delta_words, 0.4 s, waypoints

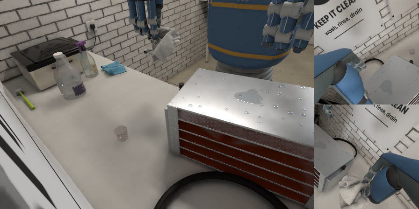R -36 229 758, 0 100 0, -33 0 -94, 0, tips 31 65 196, 38 96 201, 8 80 198, -22 82 194. L 293 170 477, 0 100 0, 70 0 72, 154, tips 26 17 196, 37 -167 198, 7 -168 200, -22 -169 194. Camera 595, -7 61 79, 99 11 0

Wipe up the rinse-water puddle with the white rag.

R right 0 tipaway 0t499526489i498475491m501494497r500501500 L right 0 tipaway 0t500500500r500500500
